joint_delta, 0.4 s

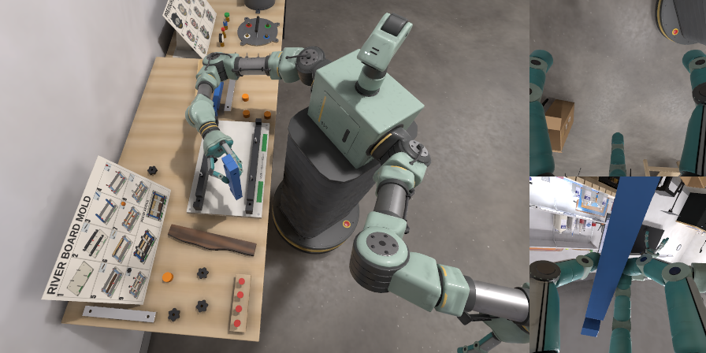R joints 68 50 -64 114 -52 40 36, 459 -28 289, 4 99 -10, -97 6 22, 16, tips 0 -28 146, 13 5 141, 3 6 143. L joints 113 19 63 106 19 126 93, 186 580 312, 0 0 -100, 0 -100 0, 142, tips 0 82 147, 71 -41 147, -71 -41 147. Torso joints 377. Base. Camera 564 320 1002, -22 -37 -90, -84 54 -1

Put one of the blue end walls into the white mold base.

R447468529501526463465502t501532483i475488481m522471470 B500500500
